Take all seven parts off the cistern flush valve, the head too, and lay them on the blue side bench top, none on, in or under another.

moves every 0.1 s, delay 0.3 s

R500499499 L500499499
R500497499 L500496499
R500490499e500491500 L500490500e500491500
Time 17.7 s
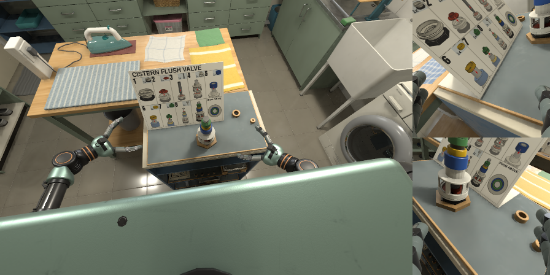C565 R548660317435539565558471576126t500425646i512574647m488574647e611601213 L414660327564535569557538427126t500575645i512426647m488426647e396614215

R500484499e499484500 L500484500e501484501
R501484499e498484500 L501484499e502483501
R501489500e498490500 L501489499e501489500
hold
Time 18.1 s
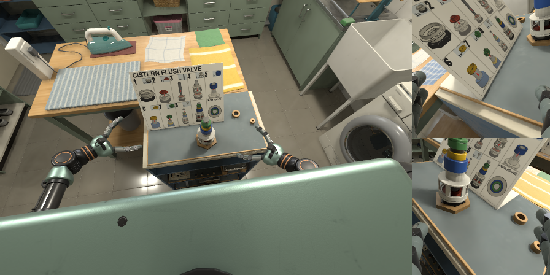C565 R548660317435539565558471576126t500425646i512574647m488574647e612602213 L414660327564535569557538427126t500575645i512426647m488426647e395615214

R500499499
hold
L500499499
hold
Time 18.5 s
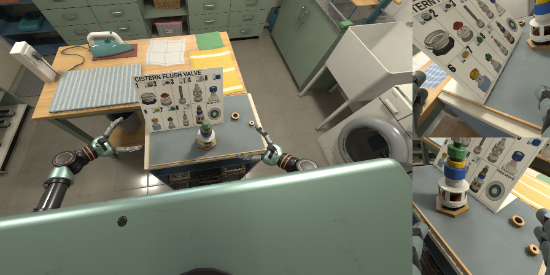C565 R548661317435539565559471576126t500425646i512574647m488574647e611601213 L414661327564535569557538427126t500575645i512426647m488426647e396614215

B497501501
B488504506
B473509512
B460514518
B450517522
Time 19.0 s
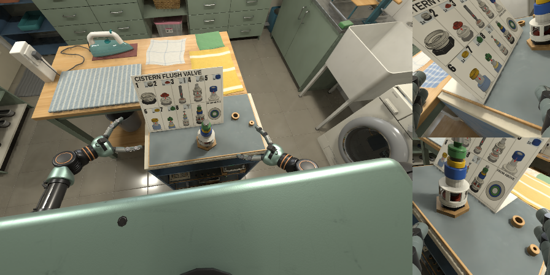C565 R548661317435539565559471576126t500425646i512574647m488574647e611601213 L414661327564535569557538427126t500575645i512426647m488426647e396614214

B446519524
B447518524
B455516521
B464512516
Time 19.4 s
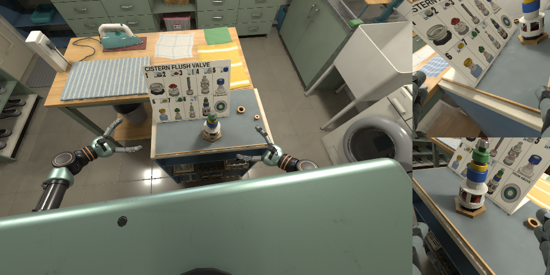C565 R548661316434539565558472576126t500425646i512574647m488574647e611601211 L414660326564535568557538427126t500575645i512426647m488426647e395613212

B476508511
hold
hold
hold
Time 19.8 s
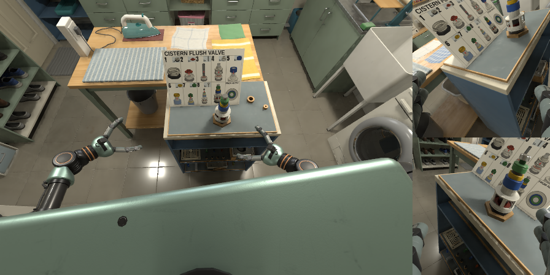C564 R548660318435538565559471576126t500425646i512574647m488574647e612601215 L414660328564534569557539428126t500575645i512426647m488426647e396614217

hold
hold
hold
hold
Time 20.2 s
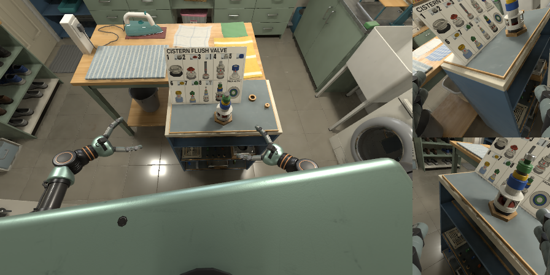C565 R548661317435539565559471576126t500425646i512574647m488574647e611601213 L414661327564535569557538427126t500575645i512426647m488426647e396614215

hold
hold
Rt500501500i500499500m500499500 Lt500499500i500501500m500501500
R499499503500499500500t500509500i500491500m500491500 L503499501500501499500t500491500i500509500m500509500
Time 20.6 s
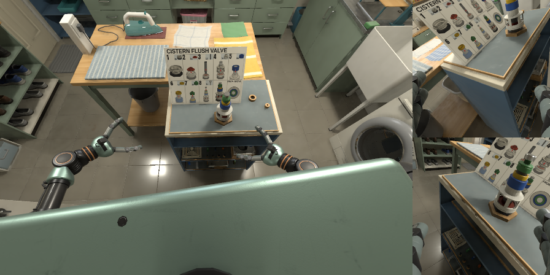C564 R548660317435539565559471576126t500425646i512574647m488574647e611601214 L414660327564535569557538427126t500575645i512426647m488426647e396614215

R498497506500497500500t500512500i500488500m500488500 L507497502500502499500t500488500i500512500m500512500
R496495512500495500500t500511499i500489499m500489499 L513495504499504498500t500489500i500511500m500511500
R494494520499494500500t500508499i500490499m500490499 L518494507498506497500t500492500i500511500m500511500
R492492528497492498500t500506500i500489500m500489500 L525492512497508495500t500494500i500511500m500511500
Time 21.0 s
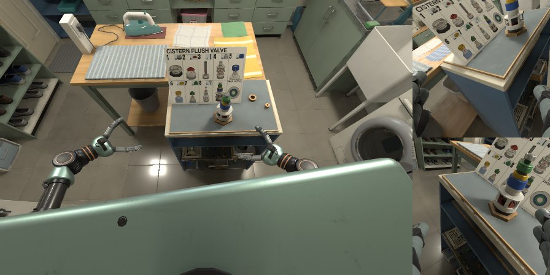C565 R548661318434539565558471576125t500428646i512570647m488570647e611601213 L414660327564534568557538427126t500572646i512429647m488429647e396614215

R490489535496490496500t500506500i500488500m500488500 L530490514496509495500t500494500i500511500m500511500
R489486538495491494500t500506500i500488500m500488500 L531490514495510495500t500494500i500511500m500511500
R489484539493492493500t500507500i500489500m500489500 L532489514495510495500t500493500i500511500m500511500
R489481538491494491500t500508500i500495500m500495500 L533488513495510495500t500492500i500504500m500504500
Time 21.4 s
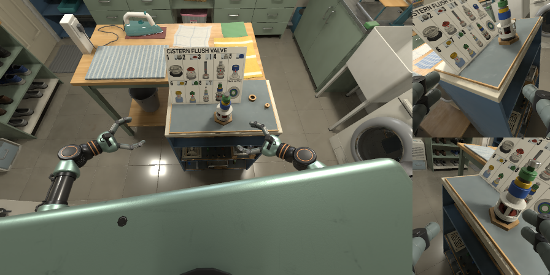C564 R545658326429540558550472582097t500441645i512555646m488555646e610606222 L422658331572533562552533422098t500559646i512444647m488444647e400617221

R489480536491496489500t500509500i500496500m500496500 L532488512495510496500t500492500i500504500m500504500
R490480534491499488500t500509500i500498500m500498500 L532488512494510496500t500492500
R489479533490501488500t500505500i500492500m500492500 L533487513494509496500t500495499i500508499m500508499
R489479531490502488500t500499500i500499500m500499500 L533487513494509497500t500501500i500501500m500501500
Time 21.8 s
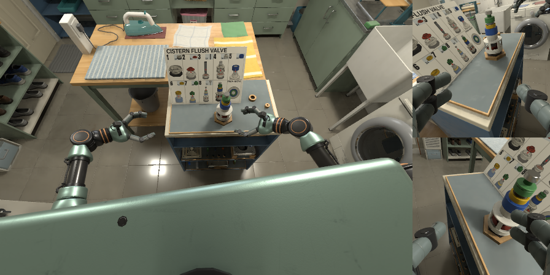C565 R540652342427553544537477590076t500449646i512543647m488543647e604615240 L437654337582531548542523412078t500551646i512456647m488456647e408622233

R488480529489503488500t500504500i500498500m500498500 L533487512494509497500t500500499i500501500m500501500
R485483527488504487500t500502500i500503500m500503500 L532486511493509498500t500498500i500498500m500498500
R482485524487504487500 L530487510493509498500
R481489518487504489500 L525489509495507499500
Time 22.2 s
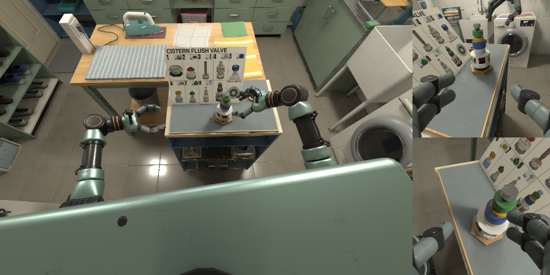C565 R535644357438571535534484593064t500456646i512538647m488538647e589621261 L451649342590530533531513406066t500545646i512461646m488461646e417623246

R483494512489503491500 L520491506496505499500i500499500m500499500
R487497506493502494500 L515492503497504499500
R492499502496502497500 L509495500498502500500
R497500499498501498500
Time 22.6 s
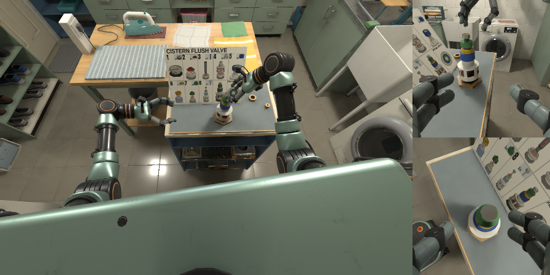C565 R529638367454586523537495593065t500458646i512540647m488540647e568619281 L464644346594529519519503402066t500543646i512459647m488459647e425621257

R499499499 L502498499
hold
hold
hold
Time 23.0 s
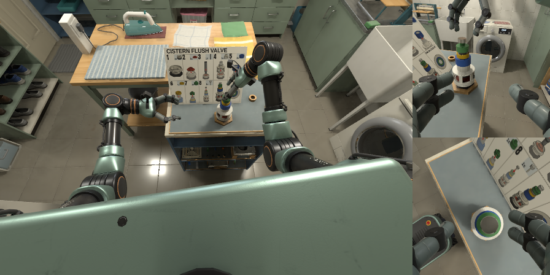C565 R525638370460590517540500592065t500458646i512541647m488541647e559617287 L469642348594529515515500401067t500543646i512459647m488459647e428620261

hold
R500498498 L500498498
R501498497 L500498497
hold
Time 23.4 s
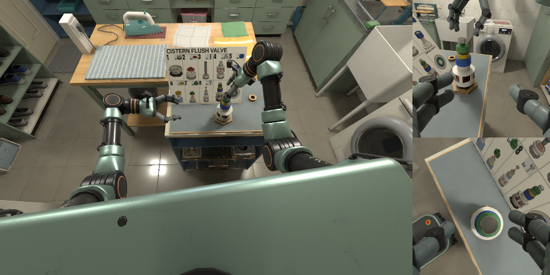C565 R525638370460590517540500592065t500458646i512541647m488541647e559616287 L469642348594529515515500401067t500543646i512459647m488459647e428620261

hold
hold
R501503503t500504500i500496500m500496500
R501507506t500512500i500488500m500488500
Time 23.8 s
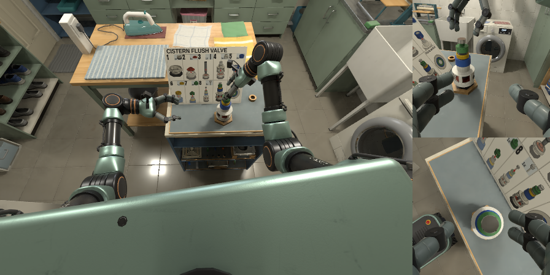C565 R525638369460590517540500592065t500458646i512541647m488541647e559617287 L469642348594529515515500401067t500543646i512459647m488459647e428620261

R501513505t500512500i500488500m500488500
R501516502t500507499i500495499m500495499
R501514500t500503500i500498500m500498500
R500510499t500505500i500495500m500495500
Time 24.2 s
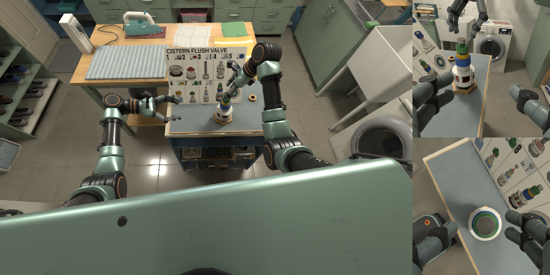C565 R525640371460590517539500592051t500465646i512534647m488534647e559616287 L469642348594529515515500401067t500543646i512459647m488459647e428620261

R500505499i500496500m500496500
R500501499t500505500i500495500m500495500
R500499499t500504499
Rt500513496i500490498m500490498
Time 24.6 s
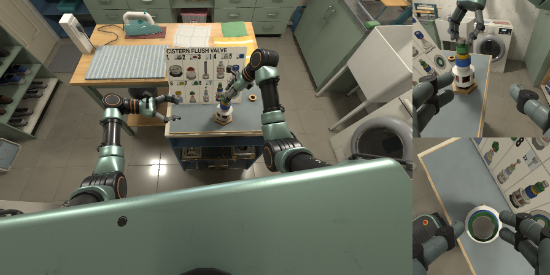C565 R525647372460590517539500592038t500472645i512528646m488528646e559617286 L469642348594529515515500401067t500543646i512459647m488459647e428620260

Rt500503500i500497500m500497500
Rt500502501i500496500m500496500
Rt500496502i500497501m500502501
hold
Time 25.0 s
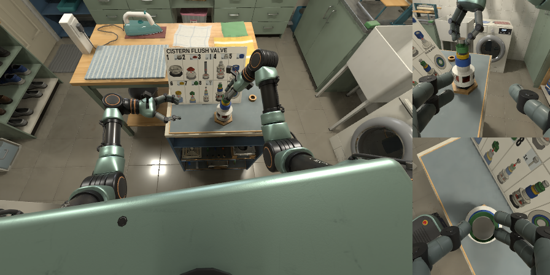C565 R525647372460590517540500592023t500481644i512521646m488521646e559617286 L469642348594529515515500401067t500543646i512459647m488459647e428620260

Ri500496500
Rt500509497i500495498m500493498
Rt500522491i500486494m500483494
Rt500528486i500480491m500478491
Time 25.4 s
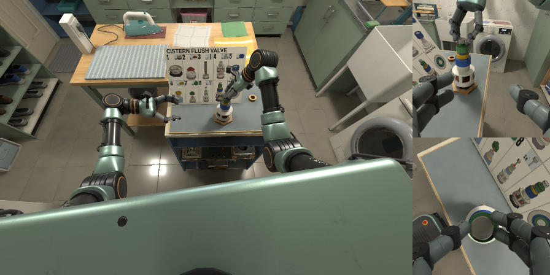C565 R525647372460590517540500592025t500478646i512519647m488522647e559617286 L469642348594529515515500401067t500543646i512459647m488459647e428620261

Rt500524488m500480492
Rm500479492
Rt500523489
hold
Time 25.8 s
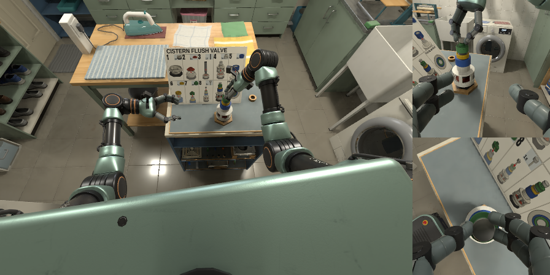C565 R525647372460590517540500592017t500483644i512516645m488520646e559617286 L469642348594529515515500401067t500543646i512459647m488459647e428620260

hold
R500493499
R500486499
R500478499
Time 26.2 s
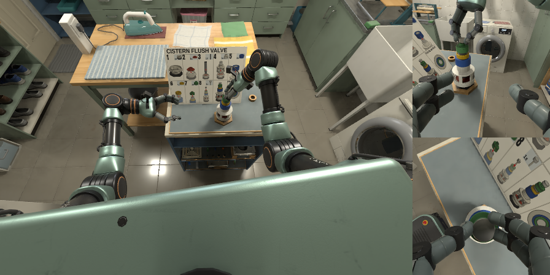C565 R525647372460590517540500592017t500483644i512516645m488519646e559617286 L469642348594529515515500401067t500543646i512459647m488459647e428620260

R501474498
R500478498
R500484499
R500491499
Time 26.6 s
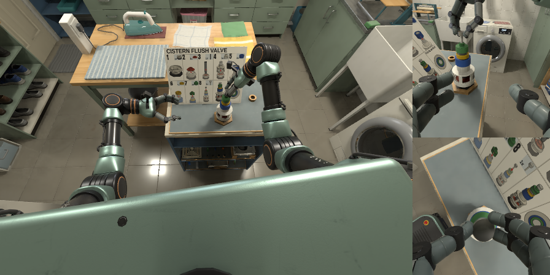C565 R525640372460590517540500592017t500483644i512516645m488519646e559616288 L469642348594529515515500401067t500543646i512459647m488459647e428620260

Rt500522490
hold
hold
R508499499501498497500
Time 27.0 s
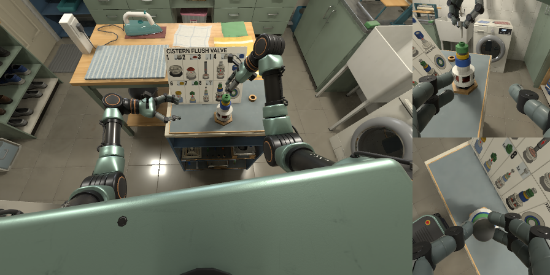C565 R525634372460590517540500592017t500483644i512516645m488519646e559615290 L469642348594529515515500401067t500543646i512459647m488459647e428620260

R517498500501496494500
R528497501502493489500
R539498501503490484500
R550498501503487479500t500522490i500483493m500481493
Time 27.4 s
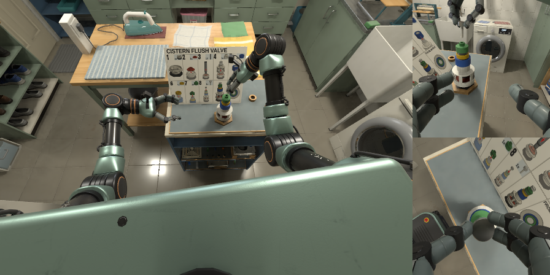C565 R528635372462591517538498593017t500483644i512516645m488519646e560614290 L469642348594529515515500401067t500543646i512459647m488459647e428620260

R555500501504485476500
R555506501504484475500t500523489i500482492m500480492
R552513500504484474500t500525488i500479491m500477491
R548522500504484473500
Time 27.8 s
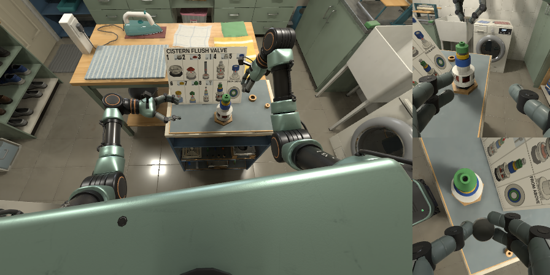C565 R546634373484597517520487597017t500483644i512516645m488519646e565613292 L469642348594529515515500401067t500543646i512459647m488459647e428620260

R541531500505484473500
R532542499505484474500
R525552498504485475500i500481492m500478491
R516557498504486478500
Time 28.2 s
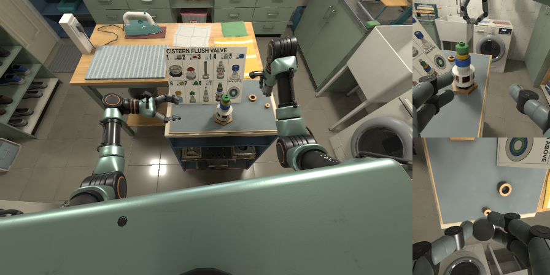C565 R569642374516596522490479597017t500483644i512515645m488519646e569615289 L469642348594529515515500401067t500543646i512459647m488459647e428620260

R507560498504488480500
R501560498504489483500t500524489
R498558498503490485500
R497548498503492488500
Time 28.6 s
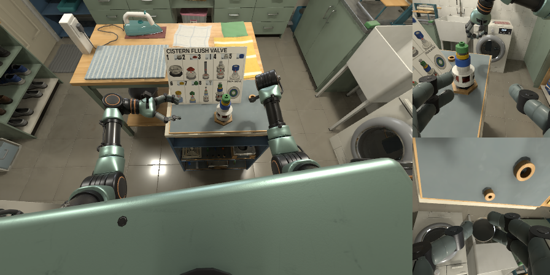C565 R580664374542584534462483591017t500483644i512515645m488519646e566622277 L469642348594529515515500401067t500543646i512459647m488459647e428620261

R497537498503494492500
R497526498502496496500
R499516499501498498500t500523489i500482492m500479491
R499507499
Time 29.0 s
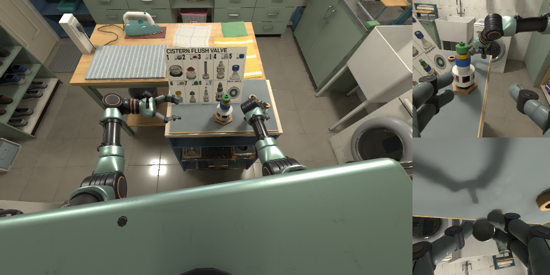C565 R580687374554573543447489584017t500483644i512515645m488519646e559624272 L469642348594529515515500401067t500543646i512459647m488459647e428620261

hold
R500500498
Rt500517493i500486495m500484494
Rt500511496i500491497m500489497
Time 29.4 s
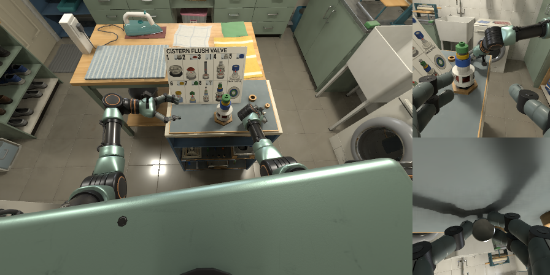C565 R580692374555570545445490583017t500483644i512515645m488519646e557623274 L469642348594529515515500401067t500543646i512459647m488459647e428620261

R500500499t500504499i500497499m500496499
R500501499t500500499i500501500m500501500
Rt500499500i500502500m500502500
Rt500498499i500504500m500503500
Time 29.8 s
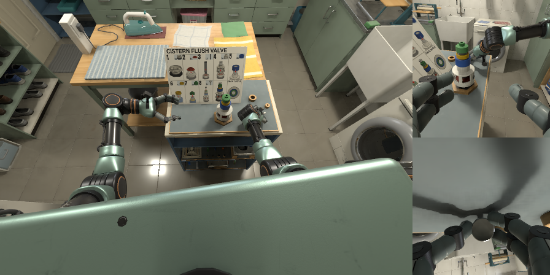C565 R580692374555570545445490583018t500482645i512516646m488519646e557623274 L469642348594529515515500401067t500543646i512459647m488459647e428620261

R500500499t500497500i500505500m500504500
R500497499t500493500i500511501m500507500
R500490499t500493501i500513502m500504501
R500480500500502502500m500503500
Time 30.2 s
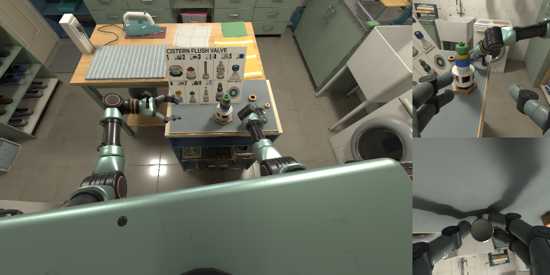C565 R580693374555570545445490583023t500479645i512516645m488522646e557623274 L469642348594529515515500401067t500543646i512459647m488459647e428620261

R501466500501510509500t500490500i500510500m500509500
R502453500503518516500i500507500m500508500
R502443501504524523500t500494500
R500437501504528528500
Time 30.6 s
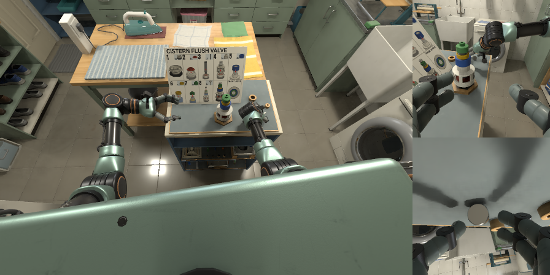C565 R580687374554572543448488585039t500472645i512529647m488527646e558624272 L469642348594529515515500401067t500543646i512459647m488459647e428620261

R496436501503531530500
R489441500503531531500
R475452499504531530500
R461462497503531529500
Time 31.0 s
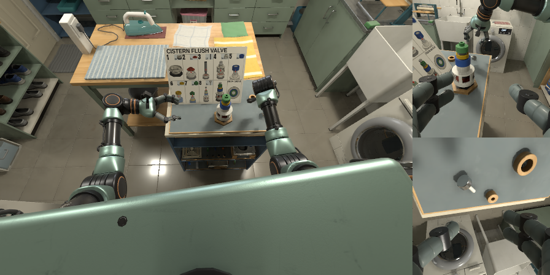C565 R579663374539587531489471595053t500464645i512534646m488534646e565622276 L469642348594529515515500401067t500543646i512459647m488459647e428620261

R448476496503528527500
R441489496503524524500
R436496496503522522500
R438499496502520520500
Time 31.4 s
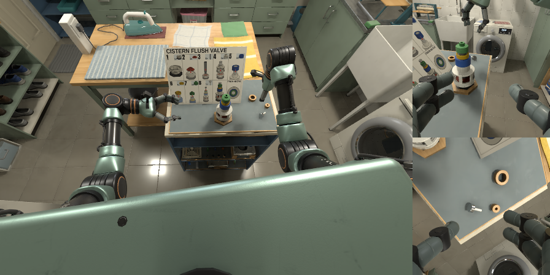C565 R566644374510596524544474586053t500464645i512535646m488534646e570617285 L468641348594529515515500401067t500543646i512459647m488459647e428620260

R445500496502517518500
R454500496502514515500
R465500496502511511500
R478499498501507507500
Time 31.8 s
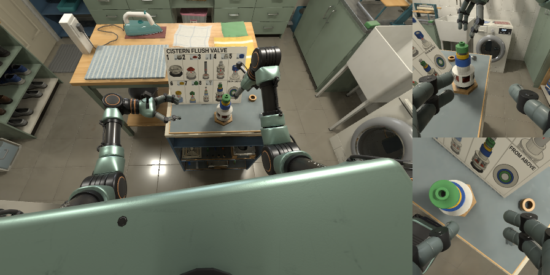C565 R539643373488595528575490566053t500464645i512535646m488534646e558618284 L469642348594529515515500401067t500543646i512459647m488459647e429620261

R490499499501503504500
hold
R501500498500500500500
hold
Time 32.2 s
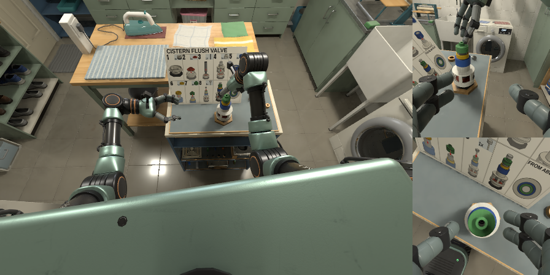C565 R525643372479592533584500554053t500464645i512535646m488534646e549620280 L469642348594529515515500401067t500543646i512459647m488459647e429620261

hold
R500504499
R500511500
R500516500
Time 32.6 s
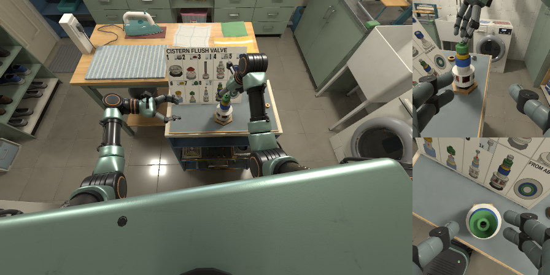C565 R525644372479592533584500554053t500464645i512535646m488534646e548620279 L469642348594529515515500401067t500543646i512459647m488459647e428620261

R501517499t500504500i500496500m500496500
R501514499i500497500m500497500
R500510499t500515497i500489498m500489498
R500505499t500503500i500497500m500497500
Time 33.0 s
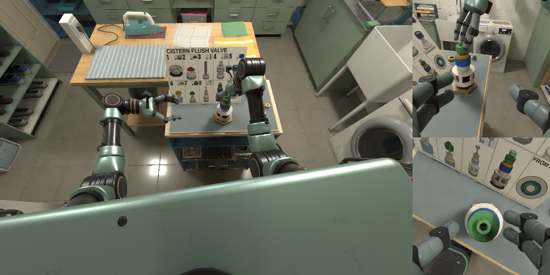C565 R525649372479592533584500554053t500464645i512535646m488534646e549621278 L469642348594529515515500401067t500543646i512459647m488459647e428620261

Rt500512497i500490498m500490498
Rt500495501i500502501m500502501
Rt500498501i500501501m500501501
Rt500511498i500492499m500492499
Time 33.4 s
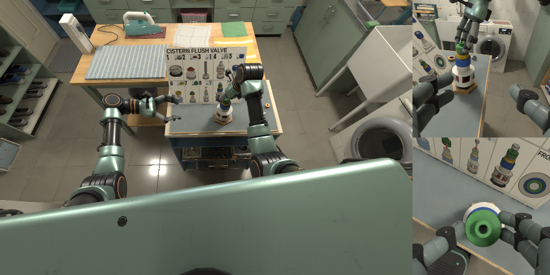C565 R525653372479592533584500554036t500474644i512527646m488527646e549621277 L469642348594529515515500401067t500543646i512459647m488459647e428620261

Rt500525491i500481494m500481494
Rt500532485i500474491m500474491
hold
Rt500531486i500474491m500473491
Rt500528488i500476492m500475492
Rt500522492i500481494m500480494
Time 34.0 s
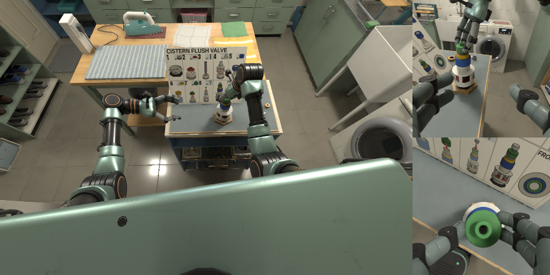C565 R525653372479592533584500554033t500476644i512525646m488526646e549621277 L469642348594529515515500401067t500543646i512459647m488459647e428620261

Rt500521492i500482494
R500495499 Lt500495500i500505500m500505500
R500487499i500482495
R500476499 Lt500495500i500505500m500505500
R500465498 Lt500499500i500501500m500501500
R500458499 Lt500492499i500506499m500506499
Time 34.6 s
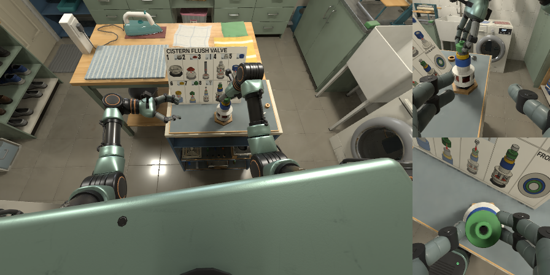C565 R525652372479592533584500554033t500476644i512525646m488526646e549621277 L469642348594529515515500401062t500540646i512461647m488461647e428620261

R500455499t500525490i500479493m500478493 Lt500497500i500503500m500503500
R500457499t500528488i500477492m500475492 Lt500493499i500506500m500506500
R501464499t500531486i500474490m500473490 Lt500502500i500499500m500499500
R501471499 Lt500502500i500499500m500499500
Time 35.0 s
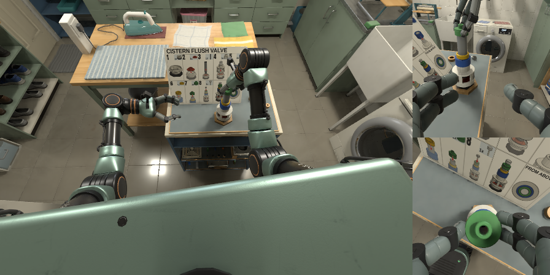C565 R525637372479592533584500554033t500476644i512525646m488526646e548619281 L469642348594529515515500401051t500534645i512466646m488466646e428620261

R501473499t500530486
R497477496499500503500
R491484491498500509500t500528488i500477492m500475492
R484494485498500516500t500522492i500481494m500480494
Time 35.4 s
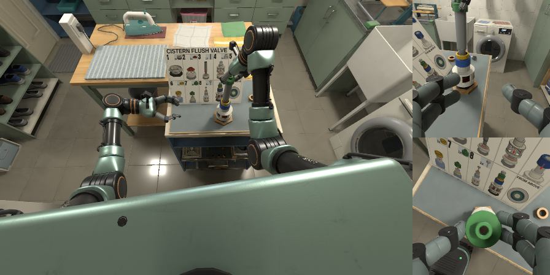C565 R525622372479592533584500554032t500476644i512525646m488526646e547615288 L469642348594529515515500401050t500534645i512467646m488467646e428620260

R479505479497500522500t500521492i500482494m500481494
R476511477497500525500t500523492i500481494m500479494
R474512476496500526500t500526489i500478492m500477492
R474512476496500527500t500529487i500476491m500475491
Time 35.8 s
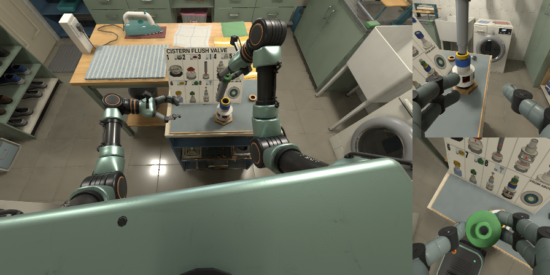C565 R519618368463588531583516554033t500476644i512525646m488526646e549614289 L469642348594529515515500401051t500535645i512467646m488467646e429620260

R474512477496500526500t500530486i500475491m500474491
R477512480497500523500i500476491
R484508485498500517500
R491504490498500511500t500527488i500478492m500476491
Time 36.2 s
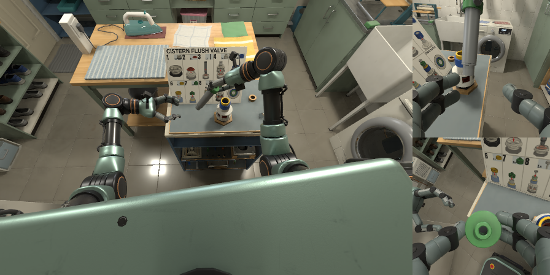C565 R507623358433570526571549552032t500476644i512525646m488526646e557622277 L469642348594529515515500401051t500535645i512467646m488467646e428620261

R496501496t500521492i500482495m500481494
Ri500483495
hold
hold
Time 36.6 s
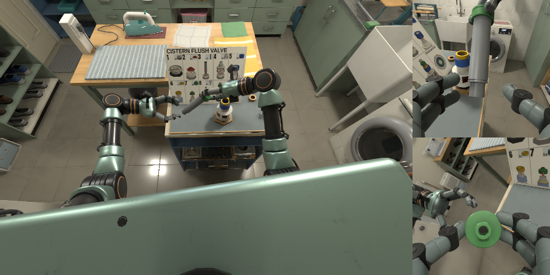C565 R501625353419554524558565549032t500476644i512525646m488526646e560626267 L469642348594529515515500401051t500535645i512467646m488467646e428620261

L509498501500501500500t500499500i500501500m500501500
L518498503t500497500i500502500m500502500
L524499504t500488498i500509499m500509499
L526500504t500495500i500505500m500505500
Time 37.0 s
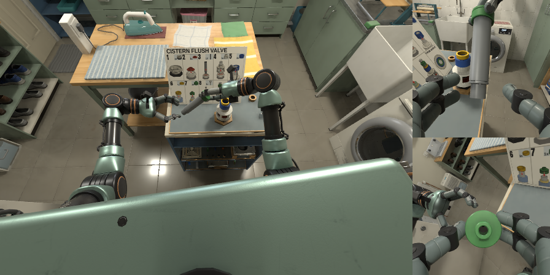C565 R500626353419554524558565549033t500476644i512525646m488526646e560626266 L469642348594529515515500401051t500535645i512467646m488467646e428620261

L522501503t500496501i500504501m500504501
L515502501t500497500i500503500m500503500
L508501500t500489497i500509498m500509498
L502500499t500497499i500503499m500503499
